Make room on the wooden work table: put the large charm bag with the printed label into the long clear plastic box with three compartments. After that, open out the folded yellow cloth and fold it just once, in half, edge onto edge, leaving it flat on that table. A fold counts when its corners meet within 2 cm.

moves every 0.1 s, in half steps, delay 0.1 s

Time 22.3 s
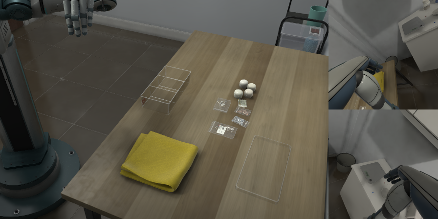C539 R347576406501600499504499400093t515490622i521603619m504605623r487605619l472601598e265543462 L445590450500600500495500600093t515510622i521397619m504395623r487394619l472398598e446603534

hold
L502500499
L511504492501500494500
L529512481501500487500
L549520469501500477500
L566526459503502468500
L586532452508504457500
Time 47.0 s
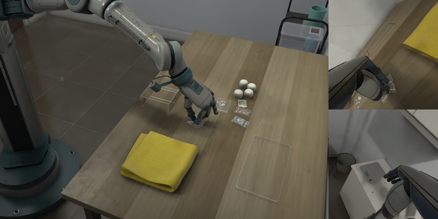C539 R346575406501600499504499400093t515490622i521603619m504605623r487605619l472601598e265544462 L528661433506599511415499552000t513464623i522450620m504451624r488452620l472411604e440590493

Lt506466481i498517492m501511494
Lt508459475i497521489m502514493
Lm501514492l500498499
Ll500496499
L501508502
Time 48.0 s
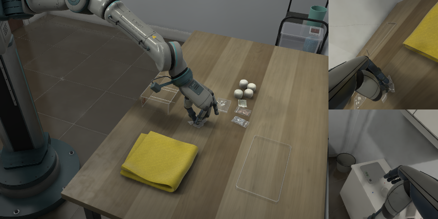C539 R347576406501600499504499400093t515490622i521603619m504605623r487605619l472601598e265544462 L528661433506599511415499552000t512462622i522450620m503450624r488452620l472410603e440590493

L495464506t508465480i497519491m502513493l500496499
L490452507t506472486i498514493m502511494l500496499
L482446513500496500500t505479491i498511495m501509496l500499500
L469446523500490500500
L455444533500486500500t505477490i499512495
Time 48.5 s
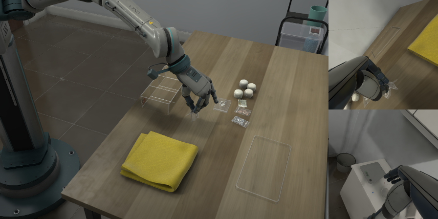C539 R347576405501600499504499400093t515490622i521603619m504605623r487605619l472601598e265544462 L524649436506599511413500549000t511462622i520449620m503449624r488452620l472406602e437577499

L442444543500484500500t507473487i500514493m502511494l500501500
L445450543500484500500t508469484i499516492m503512494l500501501
L454460536501486502500t508466481i498518491m503513493
L474478522501490502500t509463478i498520490m502515492l500498499
L490494507t509461474i497522488m500518490l500501500
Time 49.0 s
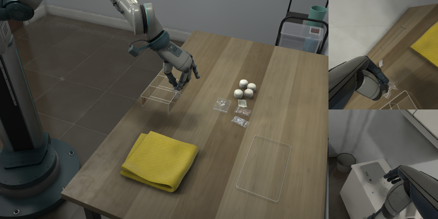C539 R347576406501600499504499400093t515490622i521603619m504605623r487605619l472601598e265544462 L512637445505599511407501538000t512461622i522450620m506447625r488452620l472407603e427558505

Lt509462476i497521489m499517490l500502501
Lt508470483i497517491m500515492l500501500
L500500500t507478490i498513494m501512494l500497499
Lt506481492i498511495m500512494l500499500
hold
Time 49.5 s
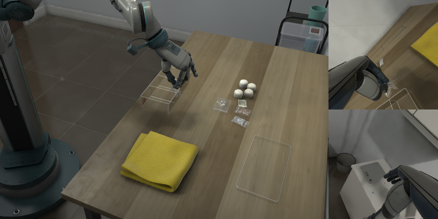C539 R347576406501600499504499400093t515490622i521603619m504605623r487605619l472601598e265544462 L512637446504599511407500538000t510460621i521449620m503447625r488452620l472406602e427558505

hold
hold
L479502513l500501500e489486513
L457508526e474468519
L444514532500498500500e460460507
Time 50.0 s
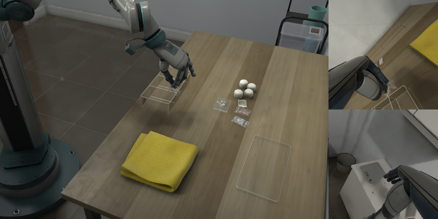C539 R347576406500600499504499400093t515490622i521603619m504605623r487605619l472601598e265544463 L507638448504599511407500538000t509460621i520449620m502447625r488452620l472408603e424555507

L445524530l500496499e454462484
L459540522l500495498
L475552513
L488554507l500499500
L495546504
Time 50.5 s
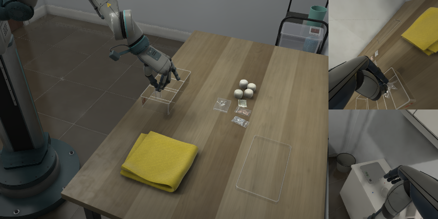C539 R347576406500600499504499400093t515490622i521603619m504605623r487605619l472601598e265544462 L498648453504599511407500537000t509460621i520450620m502447625r488452620l472403601e417550501

L498536501
L500528500
L500516500l500501500
hold
Ll500499500
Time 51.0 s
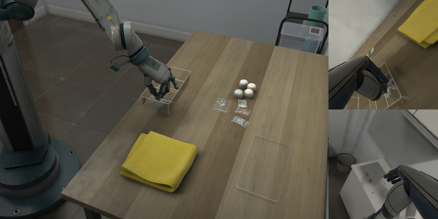C539 R347576406501600499504499400093t515490622i521603619m504605623r487605619l472601598e265544462 L498655454504599512407500537000t509460621i520450620m502446625r488452620l472405601e417552497

Ll500496498
hold
Ll500499500
Lt508484493i500508496m502509495r500498500l500503501
Lt507497498i501496501m502496499r499491501l499508504
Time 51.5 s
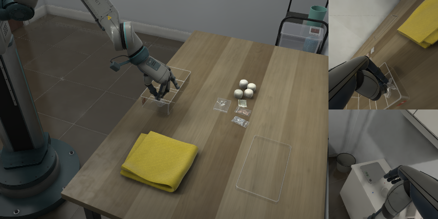C539 R347576406501600499504499400093t515490622i521603619m504605623r487605619l472601598e265544462 L497655454504599511407500537000t509460621i521450620m502446625r488452620l472402600e417552497

Lt506512500i501483503m502486498r499478501l500518506
Lt505518501i500479503m501483498r500479500l501520506
Lt502520501i499481502m501485498r501486499
Lt501511501i499491501r501492499
Lt500504500i500497500l500503501
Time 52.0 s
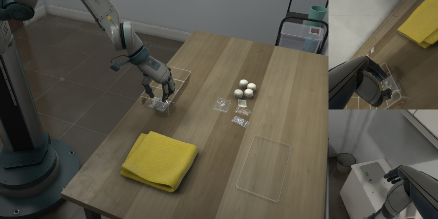C539 R347576406501600499504499400093t515490622i521603619m504605623r487605619l472601598e265544462 L497655454504599511407500537035t515477622i521427623m504428623r488430620l472424607e417552497

Lm500499500
L500492500l500501500
L500476500
L500458500
L499446498
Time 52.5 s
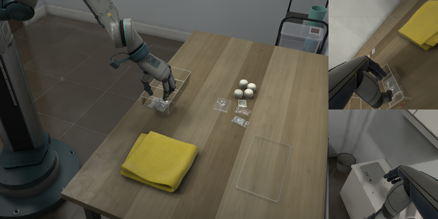C539 R347576406501600499504499400093t515490622i521603619m504605623r487605619l472601598e265544462 L498650454504599511407500537036t515478622i521427623m504427623r488427620l472425607e417550500

L497444490
L494446475e494490519
L488454454e494498502
L485462432e495504479
L482474419502502499500e496510464
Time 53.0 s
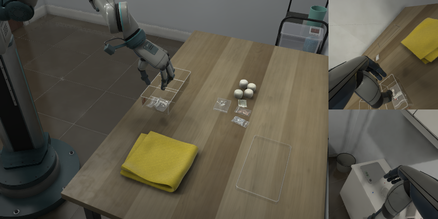C539 R347576406501600499504499400093t515490622i521603619m504605623r487605619l472601598e265544463 L495636444504599511407500537036t515478622i521427623m504427623r488427620l472425607e415548502

L480484413
L480496413499502498500
L479504411498502497500
L480510408
L480512408498502497500
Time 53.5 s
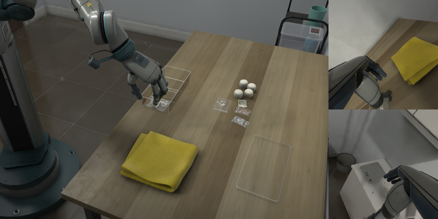C539 R347576406501600499504499400093t515490622i521603619m504605623r487605619l472601598e265544463 L490635420506599511408501538036t515478622i521427623m504427623r488427620l472425607e413555487

L481512417
L485508432499502498500
L488506454
L496502481499500498500
L499500496
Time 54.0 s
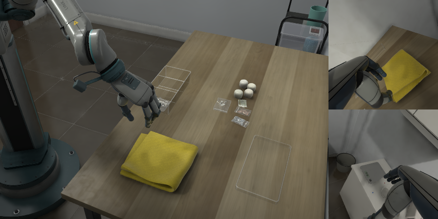C539 R347576405501600499504499400093t515490622i521603619m504605623r487605619l472601598e265544463 L486638405508599511408503539036t515478622i521427623m504427623r488427620l472425607e412562477

hold
hold
L504518492499500498500t500498500i500499500e506510495
L508538484498502497500t501492499i500502500m500502500
L510552480499502496500t500498500i500499500m500501500
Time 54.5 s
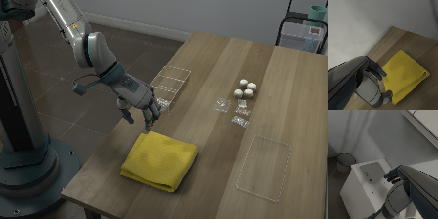C539 R347575406501600499504499400093t515490622i521603619m504605623r487605619l472601598e265544462 L487641403509599510408504539034t515476622i521427623m504428623r488427620l472425607e413564476

L510554480496500495500t501493499i500503500m500502500
L505550486498500497500t500504500i500500501m500499500
L504546495i500501500
L502538499t499505501
L500530500
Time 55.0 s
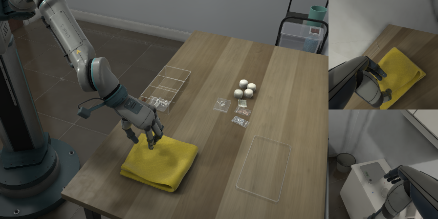C539 R347576406501600499504499400093t515490622i521603619m504605623r487605619l472601598e265544462 L489654400511599509408507540033t515476621i521429623m504428623r488427620l472425607e413572470

L500516500
hold
hold
hold
L500506500
L500510500
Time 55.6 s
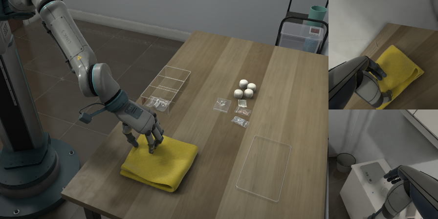C539 R347576406501600499504499400093t515490622i521603619m504605623r487605619l472601598e265544462 L489657400511599508408507540034t515477622i521429623m504428623r488427620l472425607e413573469

L500510500
L500508500
L500510500
L500512500i500499500
L500512500
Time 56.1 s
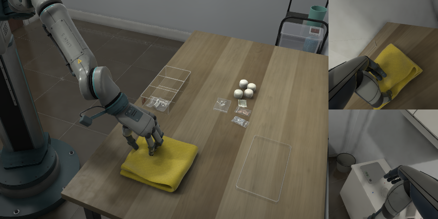C539 R347576406501600499504499400093t515490622i521603619m504605623r487605619l472601598e265544462 L489659400511599508408507540034t515477622i521428623m504428623r488427620l472425607e413575468

L500500500
L500498500t501500500i500499501
hold
hold
Li500499500m500501501
